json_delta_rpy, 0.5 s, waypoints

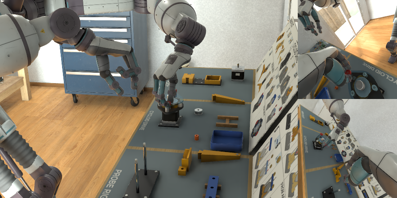R 616 -332 258, 32 -7 -95, 73 65 20, 11, tips 22 36 153, 23 81 155, 9 54 92. L 682 -65 112, 1 -1 -100, 45 89 -1, 16, tips 22 -39 152, 34 -76 154, 9 -76 154. Base. Camera 950 -1467 691, -21 90 -37, 98 22 -4

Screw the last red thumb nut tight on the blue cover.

{"right": {"position": {"x": -0.3, "y": -0.5, "z": -0.1}, "rotation": {"roll": 0.1, "pitch": 0.0, "yaw": 0.0}, "grip": 0.10, "thumb": {"thumb_x": 0.0, "thumb_y": -0.7, "thumb_z": 0.1}, "index": {"index_x": -0.2, "index_y": -0.2, "index_z": 0.0}, "middle": {"middle_x": -0.8, "middle_y": 0.1, "middle_z": 0.2}}, "left": {"position": {"x": -0.1, "y": -0.7, "z": 0.5}, "rotation": {"roll": 0.8, "pitch": 0.2, "yaw": -59.0}, "grip": 0.01, "thumb": {"thumb_x": 1.2, "thumb_y": -13.4, "thumb_z": -4.0}, "index": {"index_x": -1.3, "index_y": 7.7, "index_z": -2.6}, "middle": {"middle_x": -0.3, "middle_y": 5.3, "middle_z": -2.7}}}
